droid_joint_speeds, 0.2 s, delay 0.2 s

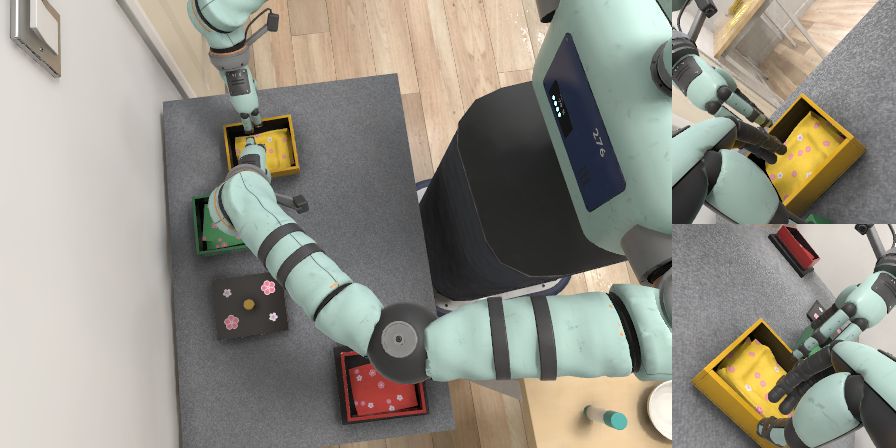R joints 44 54 -34 85 120 -85 -39, 510 -243 61, 0 0 -100, 8 100 0, 14, tips 12 26 105, 18 53 105, 3 52 105. L joints 86 14 -81 56 124 -54 -33, 517 -128 65, 0 0 -100, 7 100 0, 76, tips 13 5 105, 18 -84 106, 3 -85 105. Torso joints 211. Base. Camera 440 169 918, -3 -21 -98, -97 23 -2

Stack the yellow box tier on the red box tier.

[0.00, 0.00, 0.00, 0.00, 0.00, 0.00, 0.00, 0.83, 0.000, 0.000, 0.000, 0.000, 0.000, 0.000, 0.000, 0.000, 0.000, 0.00, 0.01, 0.00, 0.02, -0.01, 0.01, 0.01, 0.11, 0.000, 0.004, 0.001, 0.000, 0.007, -0.001, 0.000, 0.000, 0.000, 0.000, 0.000, 0.000, 0.00]
